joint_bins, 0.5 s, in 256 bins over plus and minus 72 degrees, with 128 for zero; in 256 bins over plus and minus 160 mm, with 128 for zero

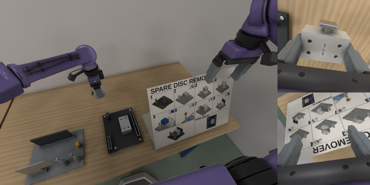R joints 170 81 47 115 9 -164 115, 354 -383 303, 0 0 -100, 10 99 0, 94. L joints 113 17 60 72 -34 -92 -10, 588 88 112, 1 0 -100, 99 13 1, 80. Torso joints 717. Base. Camera 126 -19 579, 63 -16 -76, -24 -97 0

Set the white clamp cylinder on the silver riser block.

128 128 128 128 128 128 128 255 140 130 129 161 125 139 147 189 128 128 128 128
